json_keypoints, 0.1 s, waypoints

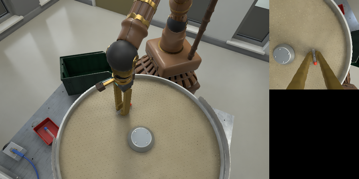R 633 590 288, 0 0 -100, 35 -94 0, 11. Camera 755 967 990, -24 -53 -81, -94 35 6
{"arm": {"points": [632.8, 589.5, 407.9, 627.4, 604.1, 287.9, 638.4, 574.9, 287.9]}}

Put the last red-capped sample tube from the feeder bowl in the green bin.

{"arm": {"points": [633.8, 587.9, 423.3, 628.4, 601.0, 303.3, 638.7, 574.2, 303.3]}}
